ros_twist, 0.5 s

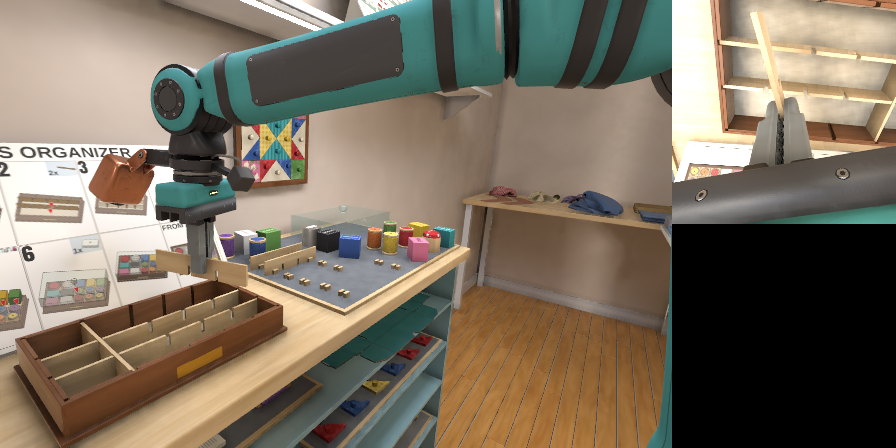R 686 -63 956, 1 0 -100, 4 100 0, 3. Camera 365 355 1136, 27 -94 -22, -96 -28 4

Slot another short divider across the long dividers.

twist: {linear: {x: 0.020, y: 0.084, z: -0.004}, angular: {x: 0.00, y: 0.00, z: -0.38}}
gripper: {position: 0.000}
